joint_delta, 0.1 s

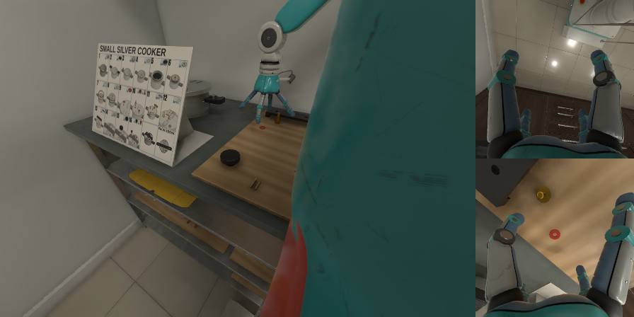R joints 59 102 -97 99 101 -49 -90, 310 -594 68, 0 0 -100, -9 100 0, 117, tips 0 -65 124, 96 0 109, 0 65 124, -94 0 111. L joints 63 82 -69 139 -96 79 -48, 301 297 158, 0 0 -100, -50 -87 0, 126, tips 0 73 123, 73 0 123, 0 -73 123, -73 0 123. Torso joints 502. Base. Head -60 38. Camera 119 -75 288, 39 -68 -62, -87 -50 0

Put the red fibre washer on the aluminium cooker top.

R500500500500500500500485t500508499i501500499m500490499r497500498 E501500
